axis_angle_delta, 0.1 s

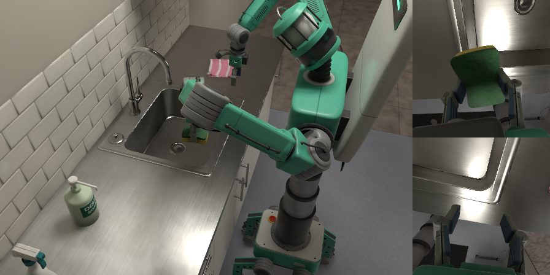R 388 -271 153, 0 0 -100, -1 -100 0, 70. L 443 120 140, 0 1 -100, 13 -99 -1, 48. Base. Camera 65 1112 1124, 23 -69 -69, -95 -31 -1

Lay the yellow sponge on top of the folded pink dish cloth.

right position: 0.0 -0.1 0.0; rotation: 0.92 -0.37 0.16 0.1
left position: 0.1 -3.0 0.1; rotation: -0.09 -0.02 1.00 4.5; gripper: 4.6
base: 0.0 0.0 0.0
